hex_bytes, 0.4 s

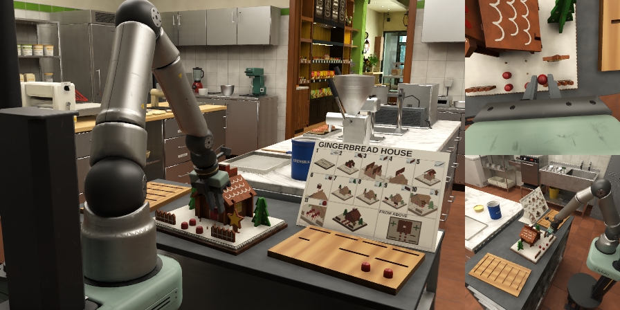R -42 419 1268, 20 94 27, 81 0 -59, 20. Base. Camera 525, 0 20 98, 100 -1 0

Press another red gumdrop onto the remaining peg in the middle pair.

7E95FC987800800800FF5800800800
